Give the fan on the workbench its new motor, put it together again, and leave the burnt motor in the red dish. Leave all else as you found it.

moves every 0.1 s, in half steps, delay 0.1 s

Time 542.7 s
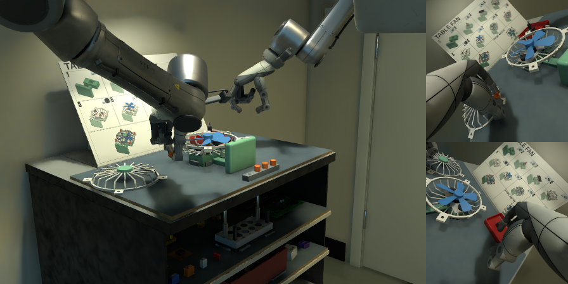C514 R526558561499600500402499522022t515524622i517578623m507547580r489544571e619452556 L478570491490599511544515411002t517463622i519438624m507452570r489454562e443484401

L517502452473520555500t500496498e515498562
L515504454474520553500t500496499e521506561
L515512454474518550500t500496499e524518557
L514520455476516547500t500495499e530528553
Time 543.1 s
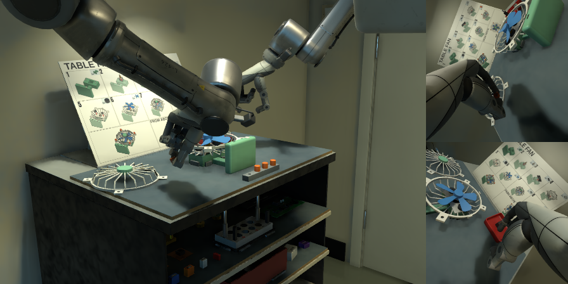C514 R526558561499600500402499522022t515524622i517578623m507547580r489544571e619452556 L479570480453588498525511404002t517463622i519438624m507452570r489454562e445483412

L511532463478514541500t500495499e533536548
L508540473480514535500t500495499e535540543
L506542482486510527500t500495499
L503538487492506517500t499496499i500504499e524540506
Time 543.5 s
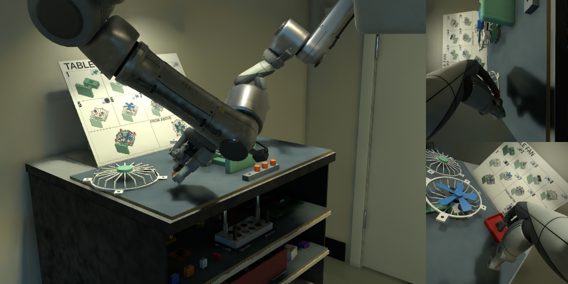C514 R526558561499600500402499522022t515524622i517578623m507547580r489544571e619452556 L480577473430571493513502401002t517463622i519438624m507452570r489454562e451490421

L503530490t499498499i500503499m500500501r500501501e514536488
L502520494499500502500t499498499m500500502r500501502e507526485
L500510497t499497499m500500503e505514491
Lt499497499r500501502
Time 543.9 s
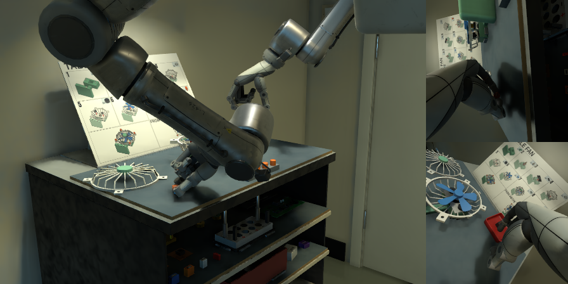C514 R526558561499600500402499522022t515524622i517578623m507547580r489544571e619452556 L480582472426567492511500401003t517464622i519438624m507452571r489455563e455497420

L501500498t499497499
Lt499497499
Lt499498499i500502499
Lt500499500i500501500
Lt500501500i500499500
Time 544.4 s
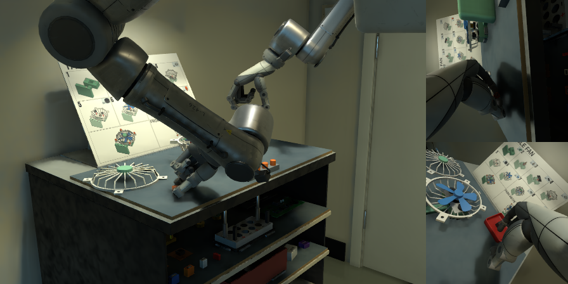C514 R526558561499600500402499522022t515524622i517578623m507547580r489544571e619452556 L480582472426567492511500401003t517464622i519438624m507452572r489456565e455498420

hold
Lt500501500i500499500
Lt500501500i500498500
L501498498500500497500t499503500i499496500
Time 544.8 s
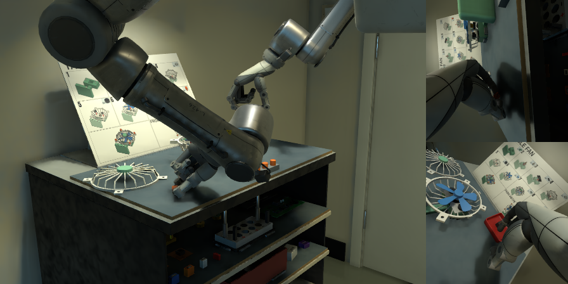C514 R526558561499600500402499522022t515524622i517578623m507547580r489544571e619452556 L480582472426567492511500401005t517465622i519437624m507452573r489456565e455498420

L498496499502500481500t499507500i499490500m500500502r500500502
L494494498504500462500t499507500i499488500r500501504
L494492495507500452500t499504500i499493500m500500502r500501505
L495490496506500449500t500501500i500499500m500501505e457446441
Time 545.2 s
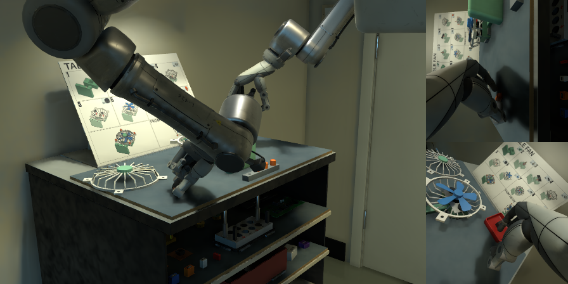C514 R527558561499600500402499522022t515524622i517578623m507547580r489544571e619452556 L480582472439579493511500401017t516472622i518426624m507452574r489456568e451494415

L494492498506500449500m500501505r500500502e462448441
L494494498508500448500r500500501e468452437
L494496498509500449500m500500502r500500501
L494498498508500451500
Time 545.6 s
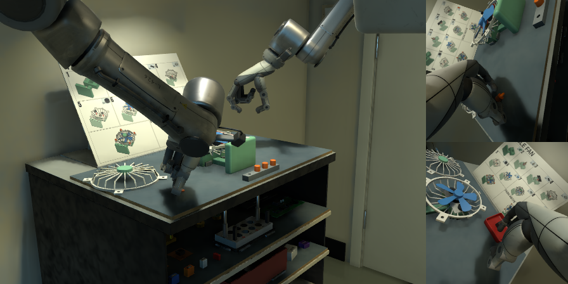C514 R526558561499600500402499522022t515524622i517578623m507547580r489544571e619452556 L481582472472596497511500401016t516472622i518427624m507453579r489457571e443484403

L494498498506500449500
L495498496508500448500
L494498495508500448500
L492500497508500451500
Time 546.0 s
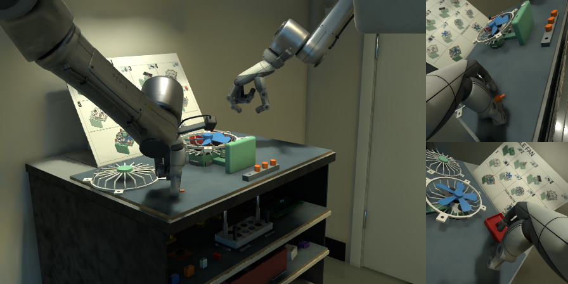C514 R526558561499600500402499522022t515524622i517578623m507547580r489544571e619452556 L481583472508600501511500401016t516472622i518427624m507453580r489457571e440480389

L494500498508500451500
L495500496506500449500
L494502498506498449500
L496502499507498452500
